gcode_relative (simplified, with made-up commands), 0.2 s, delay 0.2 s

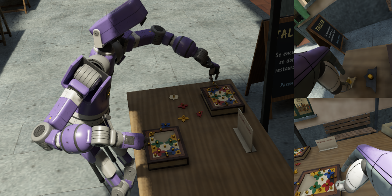R 336 -346 212, -5 71 -70, 100 6 0, 15, tips 15 26 124, 15 68 125, 6 44 74, -10 40 66. L 507 554 40, 0 0 -100, -52 -85 0, 13, tips 15 -27 125, 15 -66 125, 6 -44 74, -10 -40 66. Base. Camera 798 -1457 1135, -30 80 -51, 95 30 -9

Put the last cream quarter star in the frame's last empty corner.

T1 G91 G1 X0.0 Y0.0 Z0.0 A0.0 B0.0 C0.0 S14.4
T2 G91 G1 X0.0 Y0.2 Z-5.9 A0.0 B0.0 C0.0 S13.0
